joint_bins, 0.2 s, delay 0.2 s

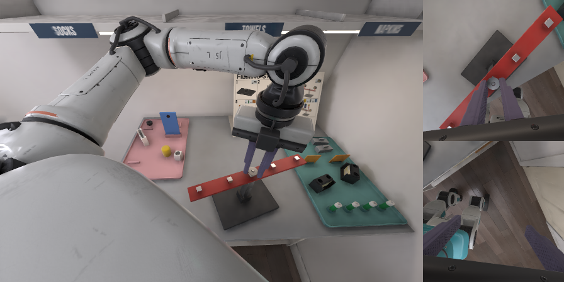R joints 119 65 -90 126 -55 108 65, 281 -264 1108, -17 0 -99, 2 -100 0, 128. L joints 105 32 -87 115 -74 94 -79, 363 91 1049, 0 0 -100, 29 -96 0, 24. Torso joints 389. Base. Head 38 45. Camera 134 50 1360, 56 44 -71, 62 -79 0

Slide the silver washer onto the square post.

128 128 128 128 128 128 128 255 127 128 128 128 127 128 128 39 128 128 128 128 128 128
